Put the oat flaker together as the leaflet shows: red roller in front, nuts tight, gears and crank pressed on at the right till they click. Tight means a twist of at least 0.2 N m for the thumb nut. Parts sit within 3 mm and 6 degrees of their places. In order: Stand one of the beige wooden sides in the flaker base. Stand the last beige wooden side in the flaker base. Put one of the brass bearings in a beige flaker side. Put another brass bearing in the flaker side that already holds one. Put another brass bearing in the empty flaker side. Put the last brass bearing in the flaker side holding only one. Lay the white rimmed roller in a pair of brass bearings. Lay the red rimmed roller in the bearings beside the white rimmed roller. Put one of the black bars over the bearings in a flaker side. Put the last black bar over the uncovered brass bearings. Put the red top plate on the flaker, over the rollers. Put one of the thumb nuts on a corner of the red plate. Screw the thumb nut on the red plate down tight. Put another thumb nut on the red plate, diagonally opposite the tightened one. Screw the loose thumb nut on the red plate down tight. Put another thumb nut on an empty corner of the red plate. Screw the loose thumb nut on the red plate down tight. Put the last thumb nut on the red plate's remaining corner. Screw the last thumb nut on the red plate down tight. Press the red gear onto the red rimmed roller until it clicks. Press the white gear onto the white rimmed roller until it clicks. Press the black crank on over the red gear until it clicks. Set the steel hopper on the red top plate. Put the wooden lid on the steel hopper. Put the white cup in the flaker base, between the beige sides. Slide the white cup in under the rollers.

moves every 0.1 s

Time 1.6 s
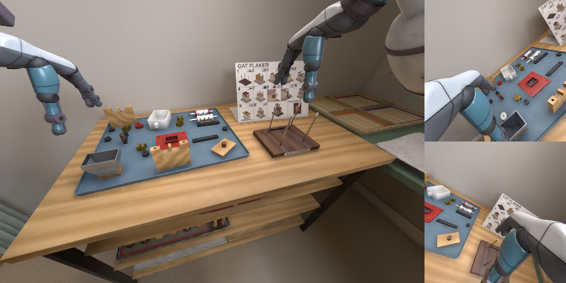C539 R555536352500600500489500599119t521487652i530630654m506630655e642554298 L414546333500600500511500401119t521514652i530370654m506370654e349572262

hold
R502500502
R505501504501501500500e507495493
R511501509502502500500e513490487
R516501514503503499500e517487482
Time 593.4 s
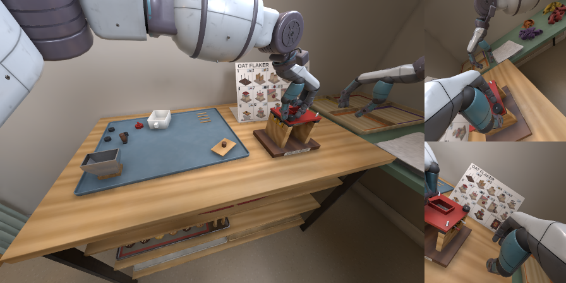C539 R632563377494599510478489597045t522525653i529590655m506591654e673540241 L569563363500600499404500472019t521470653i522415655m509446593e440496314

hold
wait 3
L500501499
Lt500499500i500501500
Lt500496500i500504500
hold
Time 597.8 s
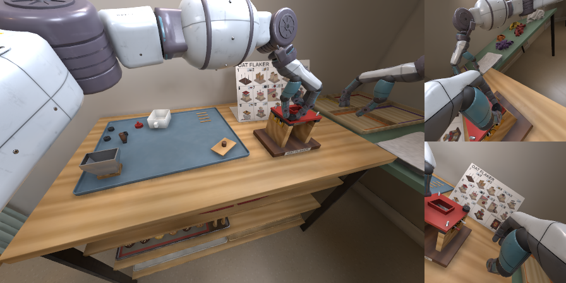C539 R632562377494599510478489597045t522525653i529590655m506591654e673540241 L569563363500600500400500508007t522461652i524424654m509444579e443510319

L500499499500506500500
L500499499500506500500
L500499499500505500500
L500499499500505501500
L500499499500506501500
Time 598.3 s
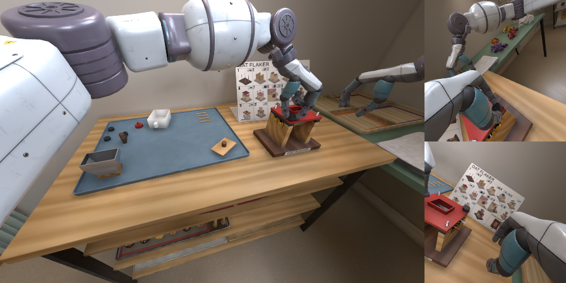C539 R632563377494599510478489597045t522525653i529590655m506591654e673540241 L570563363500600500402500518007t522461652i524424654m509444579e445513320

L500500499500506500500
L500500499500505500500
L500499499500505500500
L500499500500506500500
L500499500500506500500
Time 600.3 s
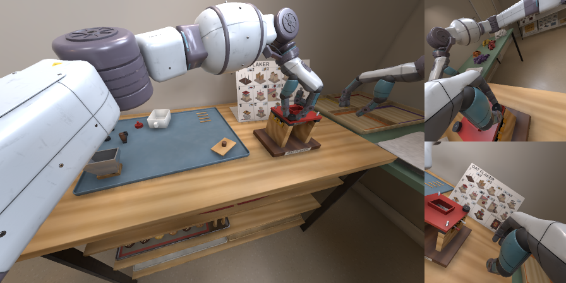C539 R632562377494599510478489597045t522525653i529590655m506591654e673540241 L570562363500600500413500549007t523461652i524424654m509444579e455520322

L499500499500506500500
L499499499500506500500
L499499500500506501500e509498499
L499499500500506501500
L499499500500506500500
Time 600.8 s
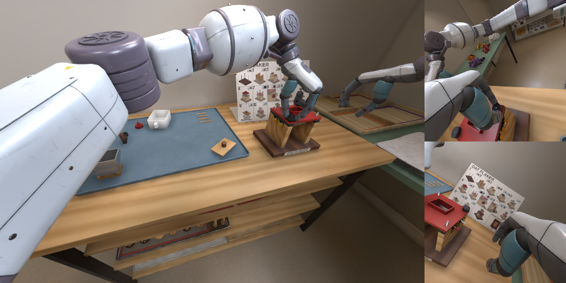C539 R632563377494599510478489597045t522525653i529590655m506591654e672540241 L570563363500600500418500558007t523461652i524424654m509444579e458521322

L499500500500505500500
L499500500500505501500
L499500499500506501500
L499499499500506500500
L499499500500506500500
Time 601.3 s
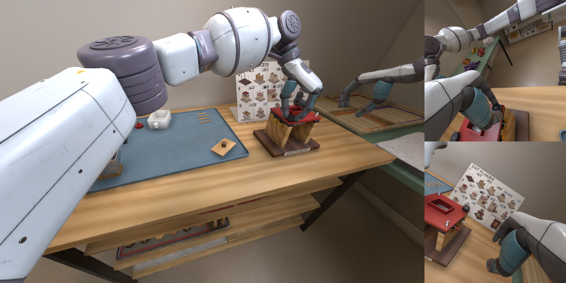C539 R632563377494599510478489597045t522525653i529590655m506591654e672540241 L570563363500600500424500565007t523461652i524424654m509444579e462523322

L499499500500506501500
L498499500500506501500t500473490i505529488
L499500500500506500500
L499500500500506500500
L499500499500506500500
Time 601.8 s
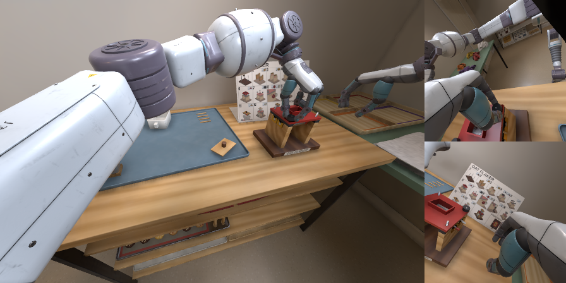C539 R632563377494599510478489597045t522525653i529590655m506591654e673540241 L570563363500600499431501573007t523461652i524423654m509444579e466524322

L499500499501505501500e507496499
L499499500501505501500
L499499500500506501500
L499500500500506500500
hold
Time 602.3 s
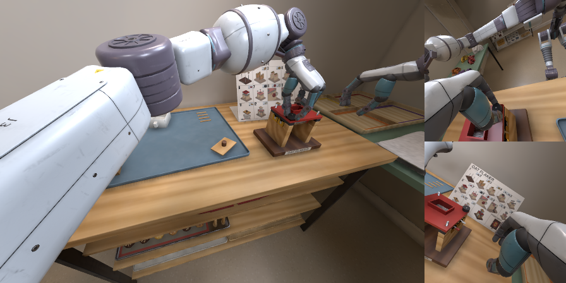C539 R632562377494599510478489597045t522525653i529590655m506591654e672540241 L570562363500600500438500579007t523461652i524423654m509444579e470522320

hold
L499499500500503501500
L499499500500505501500
L499499500500505500500
L499499500500505500500
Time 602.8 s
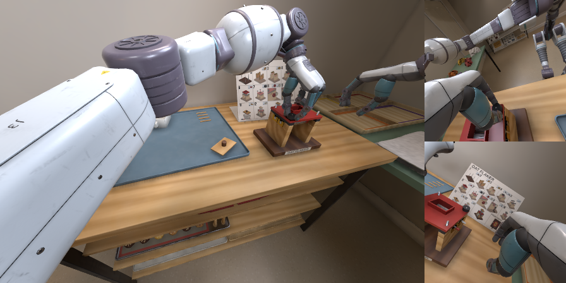C539 R632562377494599510478489597045t522525653i529590655m506591654e672540241 L570562363500600500443500582007t523461652i524423654m509444579e472522320

L498499500500505500500
L498499500500505501500t499473490
L499499500500505501500
L498499500500505500500
L498499500501504500500
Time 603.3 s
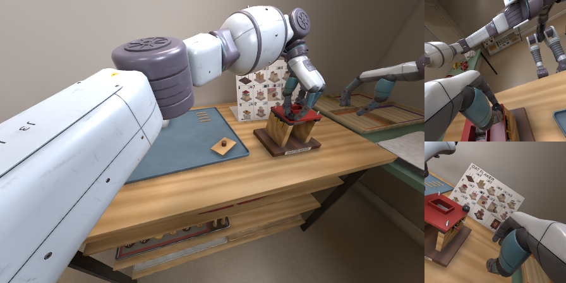C539 R632562377494599510478489597045t522525653i529590655m506591654e672540241 L570562363500600499449500586007t523461652i524423654m509444579e476523320

hold
hold
L499499500500503500500
L499499500500505500500
L499500500500505501500
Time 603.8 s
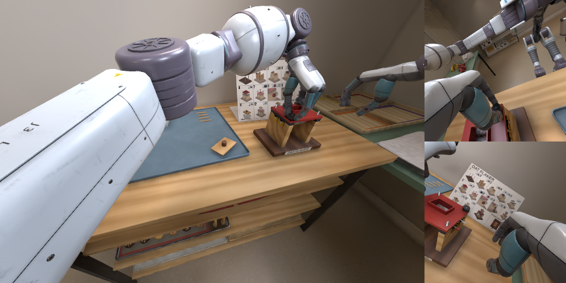C539 R632562377494599510478489597045t522525653i529590655m506591654e673540241 L570562362500600500452500588007t523461652i524423654m509444579e478523319

L498500500500505501500
L498499500500505500500
L498499500500505500500
L498500500501506501500
L499500500501506501500
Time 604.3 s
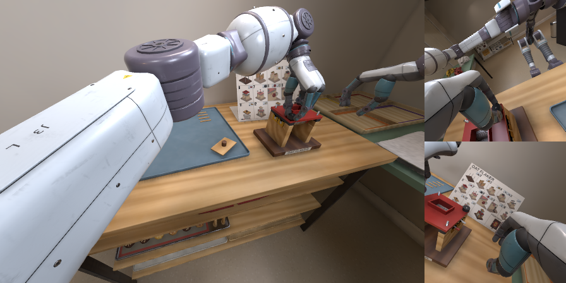C539 R632562377494599510478489597045t522525653i529590655m506591654e673540241 L570562362500600500461500592007t523461652i524423654m509444579e482523318

hold
hold
Lt498473490i505530488
hold
hold
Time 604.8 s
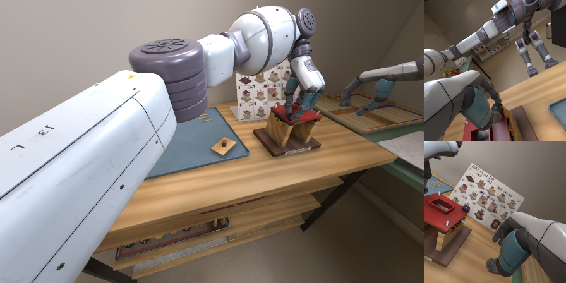C539 R632562377494599510478489597045t522525653i529590655m506591654e672540241 L569562363499600500463500593001t518459652i539430653m509444579e483523318

L500499500t505472490i490521490
Lt509475491i491511495
L506497496500503500500i495511495
L509498497500504499500t510478492i500516492
L510499498500505500500i500514493
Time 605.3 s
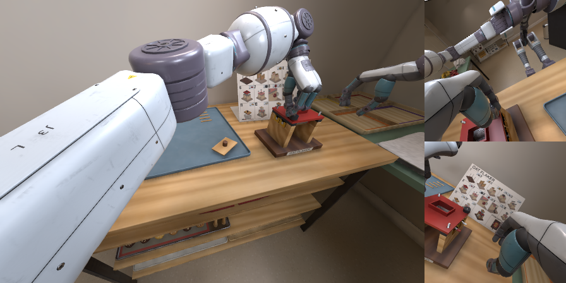C539 R632561377494599510478489597045t522525653i529590655m506591654e673540241 L568562363499600500466500594000t518451650i529443649m509444579e484523318

L509500498500505500500t507477491
L508499500500505500500i502516493
L507500499500505500500t507477491
L506500498501505499500t504507503i495487505m500502514
L507500498501504499500i496490504
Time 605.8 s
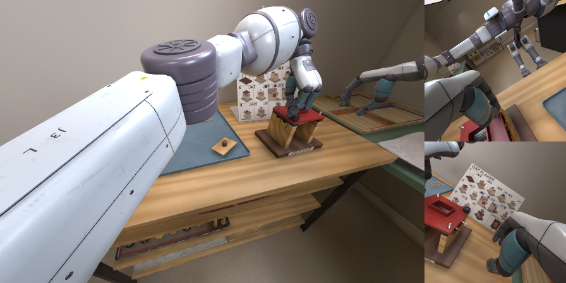C539 R632561377494599510478489597045t522525653i529590655m506591654e673540241 L568562363499600500475500597000t517451651i528441651m509445582e489523316

Li497493504
L509500498500501500500
Li498495503
L502501500t503486497i500502499m500500498
Lt504474492i502513493m500501496
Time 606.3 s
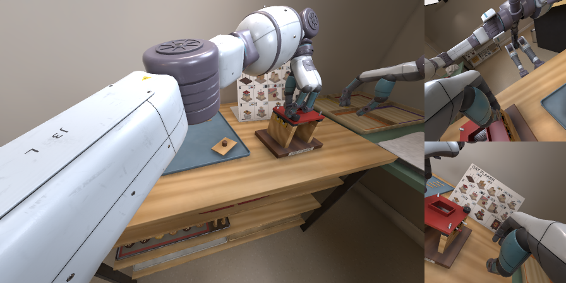C539 R632561377494599510478489597045t522525653i529590655m506591654e673540241 L568562363499600500477500597000t520456653i526441653m509446593e489523316

L503500500500499500500t505467487i504522488
Lt505469487m500500496
Lm500500496
L503500500m500500496
L501500500i504523488m500500496
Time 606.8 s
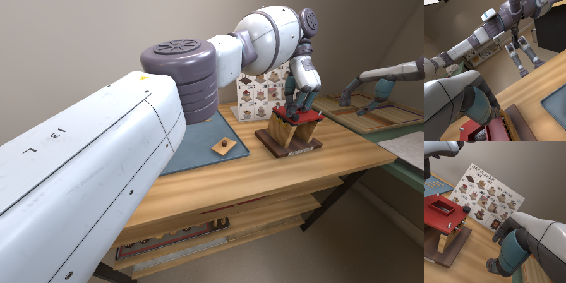C539 R632562377494599510478489597045t522525653i529590655m506591654e673540241 L567561363499600500477500597000t518452652i526440653m509446586e488523316

L499499500m500500496e496495501
L497499500m500500496
Re500500499 L496499499m500500497e493493501
Lm500499497
hold
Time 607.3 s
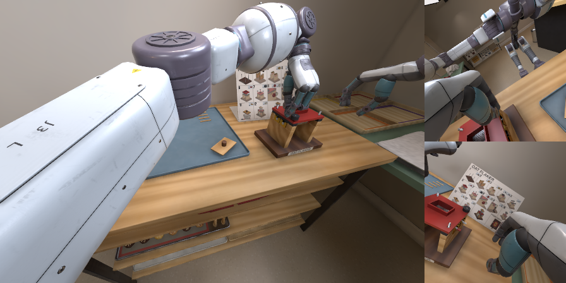C539 R632562377494599510478489597045t522525653i529590655m506591654e673540241 L566561363499600500476500597000t518451652i526440653m509446580e485521317

Lm500498498
hold
Re500494499 L500499500t507475490i504520490
L499496500500498500500t506480493i503515493
L498494499500495499500t505483494i502512495
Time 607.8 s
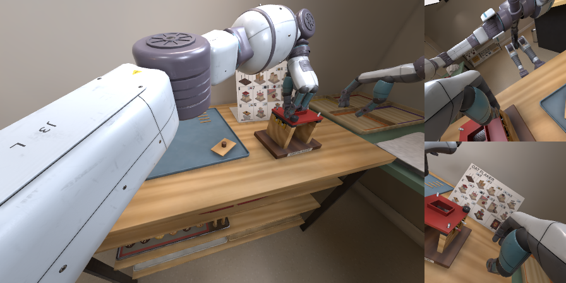C539 R632563377494599510478489597045t522525653i529590655m506591654e673540241 L566562363499600500475500597000t518452652i526440653m509444578e485521317

L497494499500491499500t505485495i502509496
L498491501500488499500t504490497i501505498m500499498
L500491501500485499500t504492498i500503499m500500499
L501493500500483499500e476495505
L501494499500481499500t504496499i500499500m500501505
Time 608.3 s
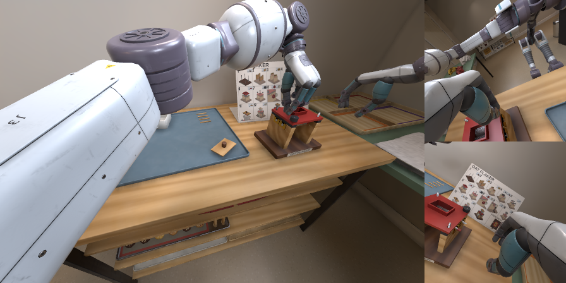C539 R632564377494599510478489597045t522525653i529590655m506591654e673540241 L565559363500600500454499589000t518452652i525438654m509444577e474520319

L502494499500481499500t503500500i499495501m500501507
Re500501500 L502496500500481499500t503506501i499489501m500501509e475494503
L503497500499482499500t502502501i499493501m500500507
L503497500500482499500t501505501i499493501m500500508
L502498500500481499500t500502500i499497500m500500506
